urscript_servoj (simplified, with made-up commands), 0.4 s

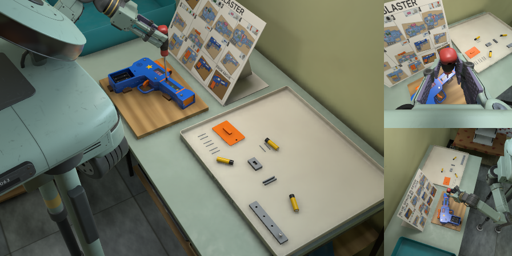R joints -107 86 52 112 54 81 25, 578 230 255, 61 -49 -63, -62 -78 0, 33. Torso joints 555. Base. Camera -41 -734 1004, 43 56 -71, 78 -62 -3
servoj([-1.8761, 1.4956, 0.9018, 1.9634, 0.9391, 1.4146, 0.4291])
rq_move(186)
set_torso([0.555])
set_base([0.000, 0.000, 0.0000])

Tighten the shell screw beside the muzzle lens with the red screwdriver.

servoj([-2.0728, 1.7330, 0.8739, 2.3978, 1.2601, 1.0460, -0.4227])
rq_move(254)
set_base([0.000, 0.000, -0.0001])
